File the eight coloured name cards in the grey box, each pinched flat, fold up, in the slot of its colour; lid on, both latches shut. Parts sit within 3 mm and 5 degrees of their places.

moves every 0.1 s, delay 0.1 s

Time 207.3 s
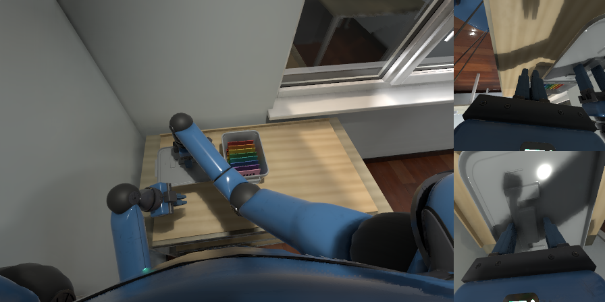C557 R460669355491600499516501401056e516629296 L462660306544586526480481596009e449646221

R514455497492517523500
R516463496489518525500
R517470496487518526500 L501500501500499499540
R516475496486517525500 L502499506498497495540
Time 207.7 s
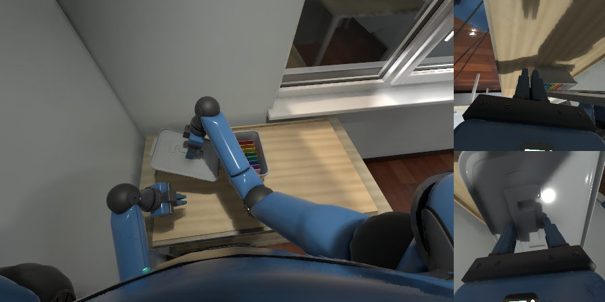C557 R466650353458591495493491401056e527633296 L462660306544586526480481596009e449646221

R515478496484515525500 L503498513495495489540
R516482496483514525500 L504496521492491482540
R517484496482513525500 L505494527490489477540
R518483496480511525500 L507493530488489475540
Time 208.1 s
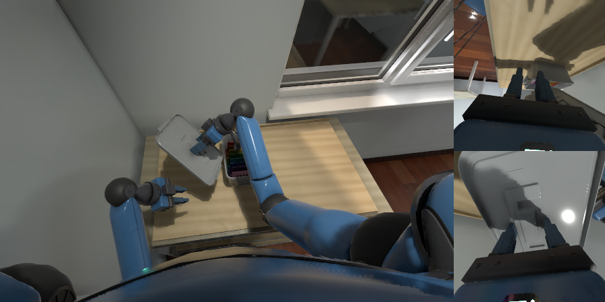C557 R473641351426567490479463410056e539639291 L464660312555580525470492595035e449647228

R518482496479509525500 L509492530486490475534
R519482496479508524500 L509492529485491475500
R521485495479506524500 L507491530484491476500
R520495495479504522500 L505490530484492476500
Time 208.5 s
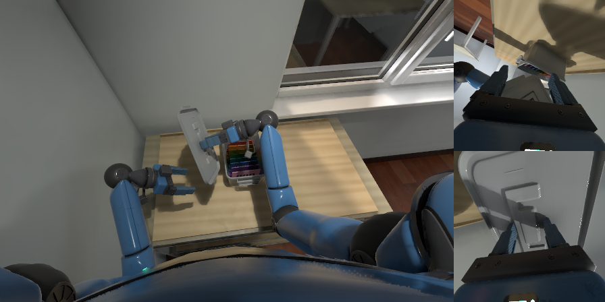C557 R481633349406531488486431429056e548643283 L467656325579558520459526587084e445648241

R517507497481502519500 L504491530484494476500
R511515498489501513500 L505492531483495476500
R505516500496500505500 L505492531482496476500
R501512500 L505491528482498477500
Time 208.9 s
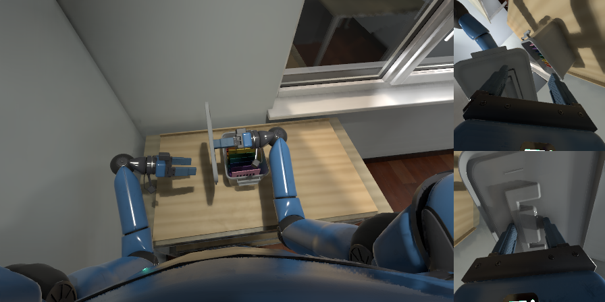C557 R488635348401500488506414450056e551645276 L469653339594531517467561572084e440647255

R499507500 L504491525484500480500
L503493519488500485500
L501496512492500490500
L500499506495500495500
